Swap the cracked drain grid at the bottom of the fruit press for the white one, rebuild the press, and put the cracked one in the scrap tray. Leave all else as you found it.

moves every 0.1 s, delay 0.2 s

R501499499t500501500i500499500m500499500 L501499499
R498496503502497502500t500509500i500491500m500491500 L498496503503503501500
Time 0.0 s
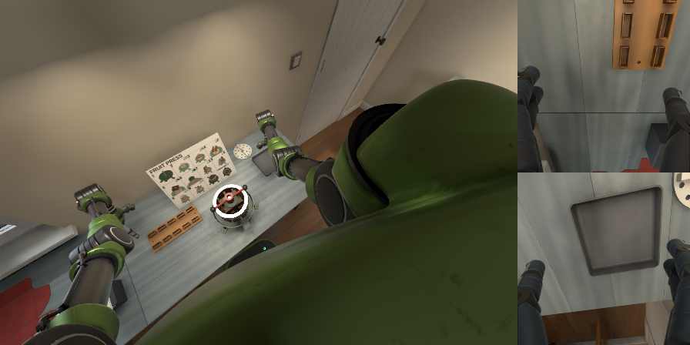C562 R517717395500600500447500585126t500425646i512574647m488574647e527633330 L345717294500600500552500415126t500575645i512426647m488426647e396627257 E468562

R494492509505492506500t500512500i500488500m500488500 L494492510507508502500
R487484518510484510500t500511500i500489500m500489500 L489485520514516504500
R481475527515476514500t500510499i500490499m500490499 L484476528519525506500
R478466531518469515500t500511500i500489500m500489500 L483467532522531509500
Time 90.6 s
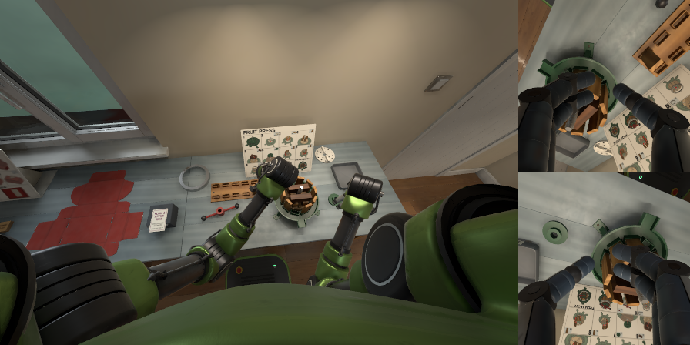C559 R592669313491599507410495458019t500481645i512518646m488518646e545655236 L516666327507600498440506580019t500519645i512483647m488482647e469649262 E494559

R570490467501527498500 L574511487498512500500
R570490467501527498500 L572517488498511501500
R570492468502526498500 L567527490498510501500
R569492468502526498500 L559537491498509500500
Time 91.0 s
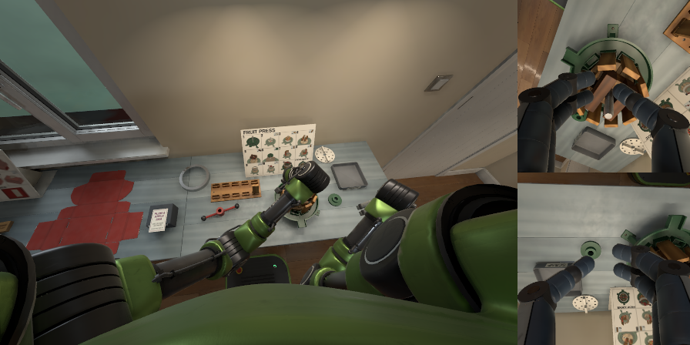C559 R613666304494599511401496485019t500481645i512518646m488518646e547656245 L539669323505600495450507586019t500519645i512483647m488482647e481644265 E494559

R569492468501526498500 L543548494499507500500
R569491468501526498500 L527554496
R568490469501526498500 L514552498500502499500
R567490469501526497500 L505544499
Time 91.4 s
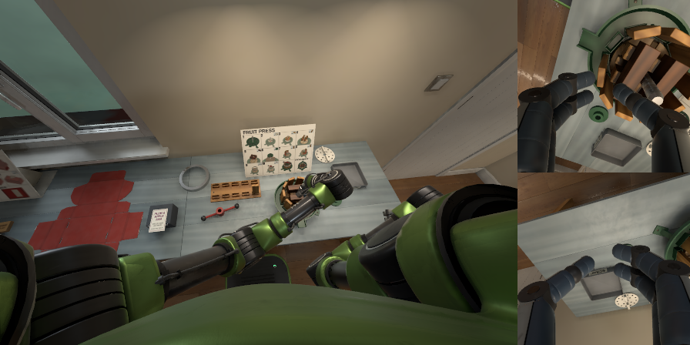C559 R634664294499599514401497512019t500481645i512518646m488518646e557656252 L556680321503600492458508590019t500519645i512483647m488482647e489639266 E494559

R567490469501526497500 L501528499
R566490469501526497500 L499515499
R558491473501523498500
R547492478500518498500
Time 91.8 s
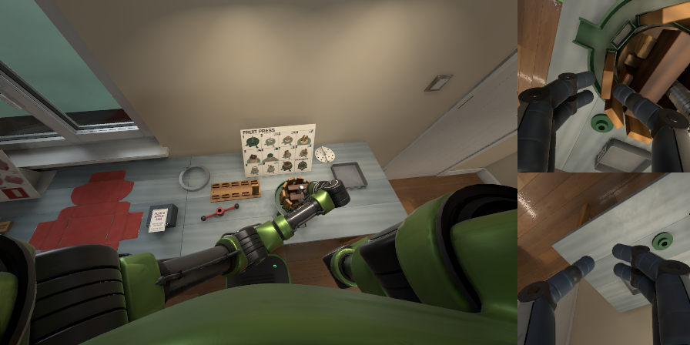C559 R655661285505599515408498539019t500481645i512518646m488518646e572653257 L559693321503600492459509591019t500519645i512483647m488482647e489639266 E494559

R529495485500512498500
R515497492
hold
hold
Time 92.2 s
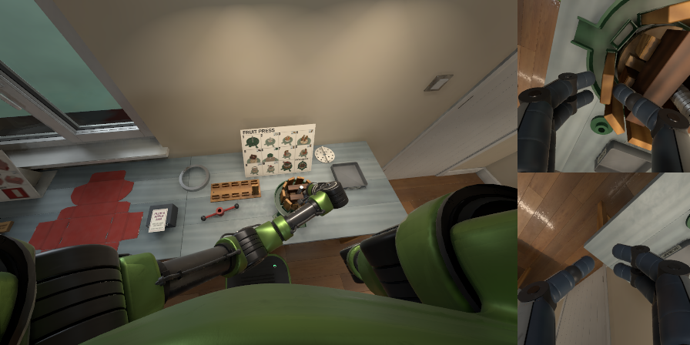C559 R669659279509599515417499556019t500481645i512518646m488518646e581651258 L559694321503600492459509591019t500519645i512483647m488482647e489639266 E494559

hold
hold
hold
hold
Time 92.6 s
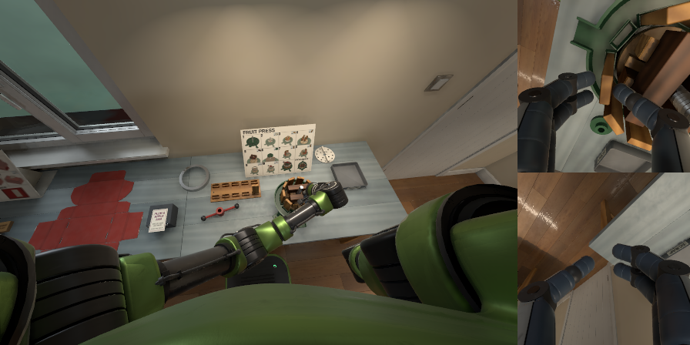C559 R671659278510598514418500557019t500481645i512518646m488518646e581651258 L559694321503600492459509591019t500519645i512483647m488482647e489639266 E494559

R498499498 L498499499
R497499498
L497499499
hold
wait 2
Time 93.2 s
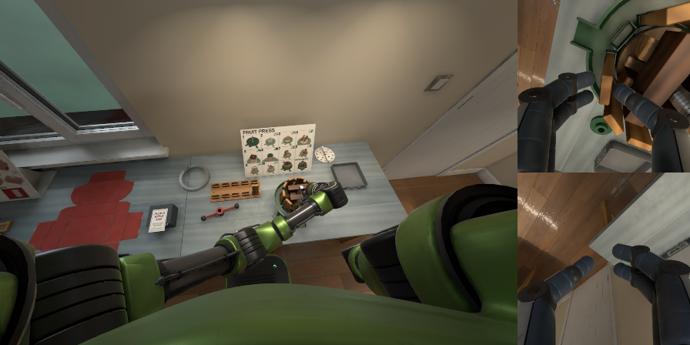C559 R670659278510598514418500557019t500481645i512518646m488518646e581651258 L559694321503600492459509591019t500519645i512483647m488482647e489639266 E494559

R499499499 L499500500t500496500i500505500m500505500
L498501501t500495500m500506500
Li500506500
Lt500495500i500506500m500506500
Lt500498500i500506500m500506500
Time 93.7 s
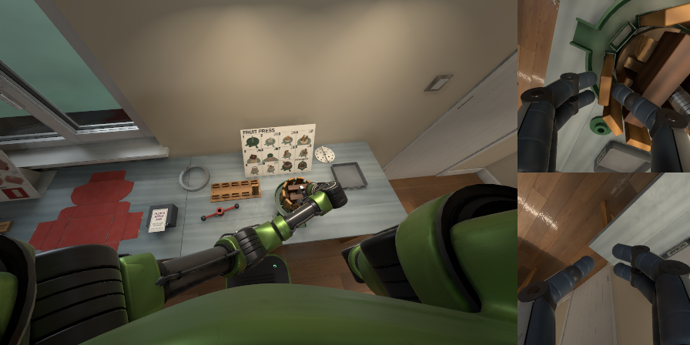C559 R670659278510598514418500557019t500481645i512518646m488518646e581651258 L558695321503600492459509591012t500515645i512486647m488486647e489639266 E494559

Li500502499m500502499
L499498499t500492496i500507497m500506497
L499495498t500483492i500512494m500512494
L499485498t500478489i500516492m500516492
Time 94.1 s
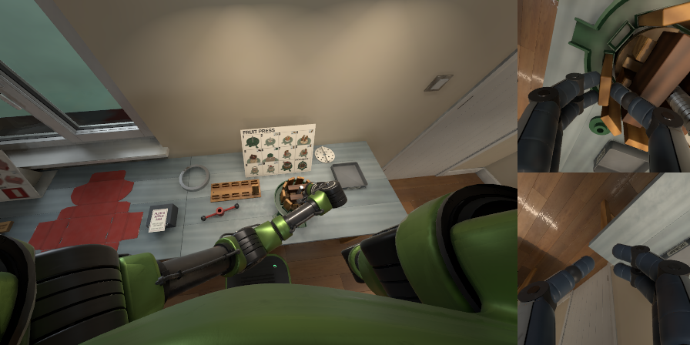C559 R670659278510598515418500557019t500481645i512518646m488518646e581651258 L558695321503600492459509591009t500515646i512489647m488488647e489639266 E494559

L499473498t500480490i500516492
L499460498501501499500i500516492
L498448499501501497500m500516493
L493440500502501496500
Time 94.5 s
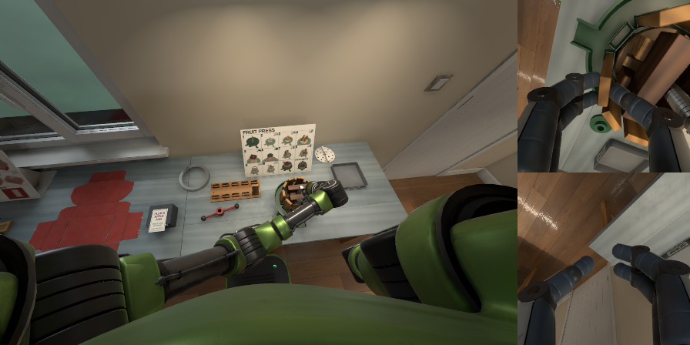C559 R670659278510598514418500557019t500481645i512518646m488518646e581651258 L558690321504600492459509591006t500512645i512489646m488489646e489639266 E494559

L487435501502501495500
L476436504502502495500
L465442506502503496500
L452458510501505498500
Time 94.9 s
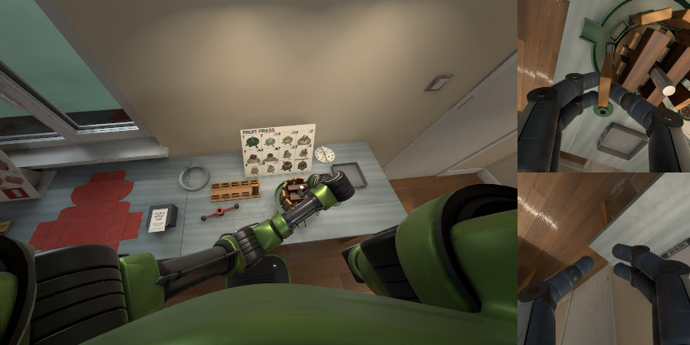C559 R670659278510598514418500557019t500481645i512518646m488518646e581651258 L556672322508600494461509591006t500512645i512489646m488489646e487640266 E494559

L441476514500506501500
L435495518499507503500
L432508521498507504500
L434516526498508505500
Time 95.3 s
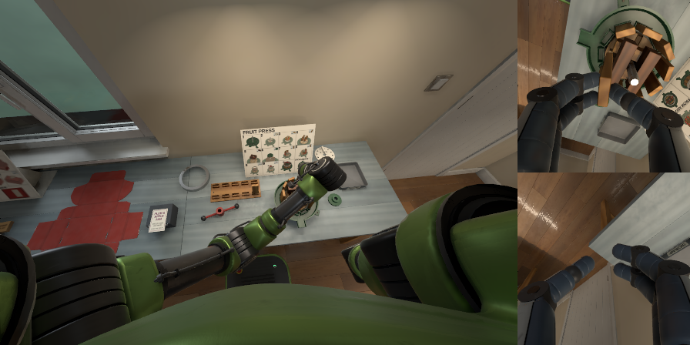C559 R670659278510598515418500557019t500481645i512518646m488518646e581651258 L542659325510599495465508593006t500512645i512489646m488489646e479644267 E494559

L437519531499508505500
L442520536499508504500
L446520541500507503500
L451520548500507502500
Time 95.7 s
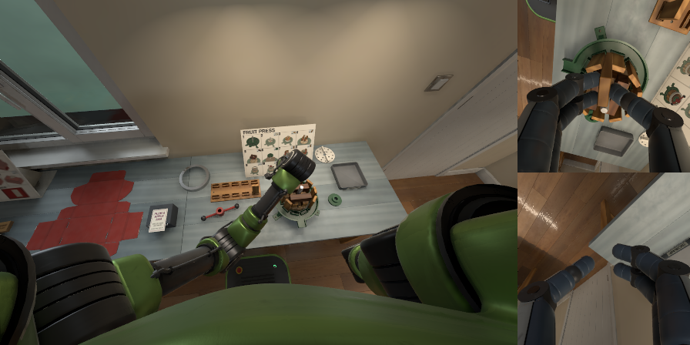C559 R670659278510598515418500557019t500481645i512518646m488518646e581651258 L522664334505600492473509596006t500512645i512489646m488489646e469647267 E494559

L454521553500507501500
L458523557500507501500
L461526558501507500500
L466533555501506500500
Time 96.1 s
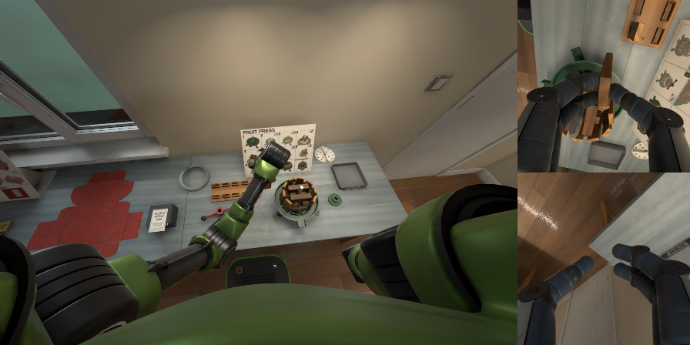C559 R670659278510598515418500557019t500481645i512518646m488518646e581651258 L507671349502600491480510598006t500512645i512489646m488489646e464647272 E494559

L470541550501506500500
L476551539
L483557527501503500500
L490554514
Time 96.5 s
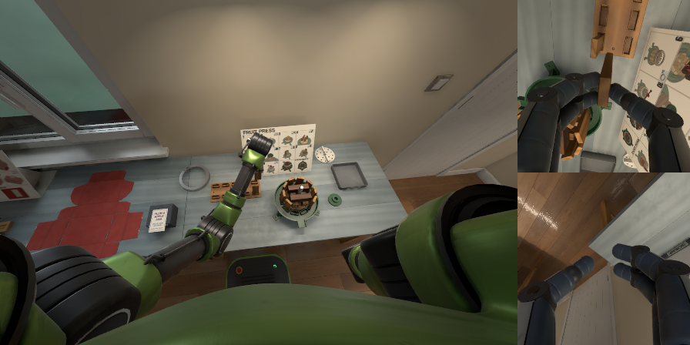C559 R670659278510598514418500557019t500481645i512518646m488518646e581651258 L497681366501600490487510599006t500512645i512489646m488489646e462645279 E494559

L495545505
L498529500
hold
hold
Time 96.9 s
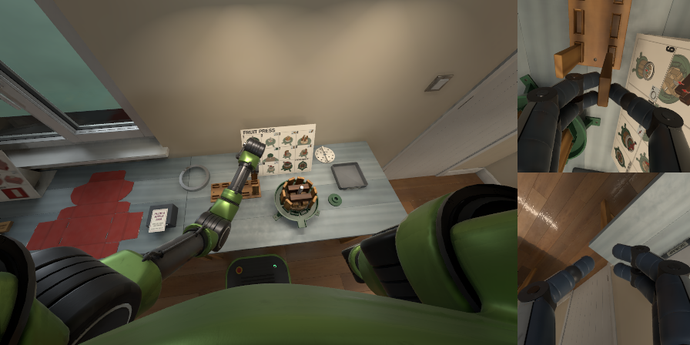C559 R670659278510598514418500557019t500481645i512518646m488518646e581651258 L494697372500600490489510599006t500512645i512489646m488489646e461644280 E494559

hold
L499500499
L499500499
L499500499501501499500
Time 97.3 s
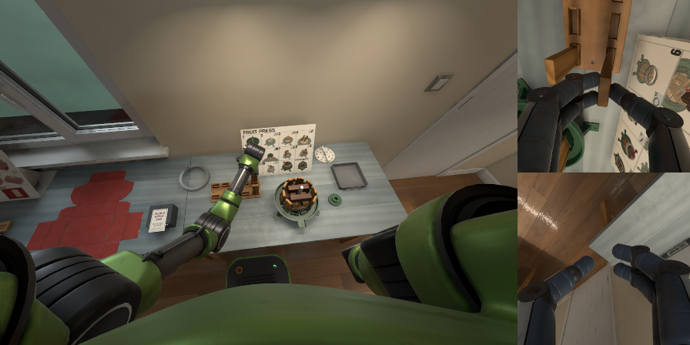C559 R670659278510598514418500557019t500481645i512518646m488518646e581651258 L494700372500600491489509599006t500512645i512489646m488489646e460645280 E494559

L498501499
L497503500
L497505500
L498506500501500500500
L499507499
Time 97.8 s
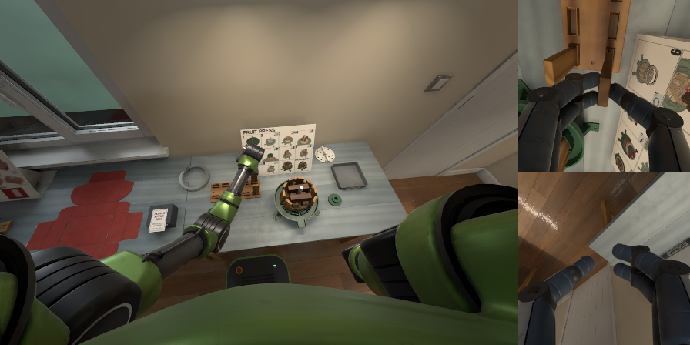C559 R670659278510598514418500557019t500481645i512518646m488518646e581651258 L493701372501600492490508599006t500512645i512489646m488489646e460645279 E494559

L500507499
L500507498
L500506498
L499506498
